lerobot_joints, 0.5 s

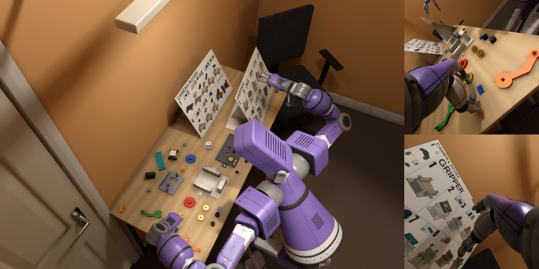R joints 16 76 59 131 64 -68 9, 479 -401 240, 57 -30 -77, 82 29 49, 96, tips 15 -12 123, 21 106 124, 4 106 125, -13 107 122. L joints 107 109 -76 108 132 -72 -93, 345 428 23, 17 2 -98, -15 99 0, 18, tips 17 -24 107, 17 -70 108, 6 -43 75, -10 -40 66. Torso joints 266. Base. Camera -132 691 1495, 41 -40 -82, -72 -70 -2
{"right_j1.pos": 16.2, "right_j2.pos": 76.4, "right_j3.pos": 59.5, "right_j4.pos": 131.2, "right_j5.pos": 64.4, "right_j6.pos": -68.4, "right_j7.pos": 9.3, "right_grip.pos": 100, "right_thumb_x.pos": 15.0, "right_thumb_y.pos": -12.1, "right_thumb_z.pos": 123.0, "right_index_x.pos": 21.1, "right_index_y.pos": 105.7, "right_index_z.pos": 124.2, "right_middle_x.pos": 4.0, "right_middle_y.pos": 106.4, "right_middle_z.pos": 125.3, "right_ring_x.pos": -12.5, "right_ring_y.pos": 106.8, "right_ring_z.pos": 121.6, "left_j1.pos": 106.8, "left_j2.pos": 109.2, "left_j3.pos": -76.1, "left_j4.pos": 108.0, "left_j5.pos": 132.2, "left_j6.pos": -72.3, "left_j7.pos": -93.4, "left_grip.pos": 19, "left_thumb_x.pos": 16.7, "left_thumb_y.pos": -23.7, "left_thumb_z.pos": 106.8, "left_index_x.pos": 16.8, "left_index_y.pos": -70.4, "left_index_z.pos": 107.9, "left_middle_x.pos": 6.2, "left_middle_y.pos": -43.3, "left_middle_z.pos": 74.5, "left_ring_x.pos": -10.0, "left_ring_y.pos": -40.4, "left_ring_z.pos": 66.4, "t1.pos": 265.8, "forward.pos": 0.0, "left.pos": 0.0, "turn_left.pos": 0.0}

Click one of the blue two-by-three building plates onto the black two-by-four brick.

{"right_j1.pos": 16.2, "right_j2.pos": 76.4, "right_j3.pos": 59.5, "right_j4.pos": 131.2, "right_j5.pos": 64.4, "right_j6.pos": -68.4, "right_j7.pos": 9.3, "right_grip.pos": 100, "right_thumb_x.pos": 14.9, "right_thumb_y.pos": -12.0, "right_thumb_z.pos": 123.1, "right_index_x.pos": 21.1, "right_index_y.pos": 105.6, "right_index_z.pos": 124.3, "right_middle_x.pos": 3.9, "right_middle_y.pos": 106.3, "right_middle_z.pos": 125.3, "right_ring_x.pos": -12.6, "right_ring_y.pos": 106.7, "right_ring_z.pos": 121.6, "left_j1.pos": 105.7, "left_j2.pos": 110.0, "left_j3.pos": -80.0, "left_j4.pos": 109.3, "left_j5.pos": 132.1, "left_j6.pos": -68.2, "left_j7.pos": -96.4, "left_grip.pos": 19, "left_thumb_x.pos": 16.5, "left_thumb_y.pos": -23.4, "left_thumb_z.pos": 107.0, "left_index_x.pos": 16.7, "left_index_y.pos": -70.4, "left_index_z.pos": 107.9, "left_middle_x.pos": 5.5, "left_middle_y.pos": -43.4, "left_middle_z.pos": 74.2, "left_ring_x.pos": -9.9, "left_ring_y.pos": -40.4, "left_ring_z.pos": 66.5, "t1.pos": 265.8, "forward.pos": -0.1, "left.pos": 0.0, "turn_left.pos": 0.0}
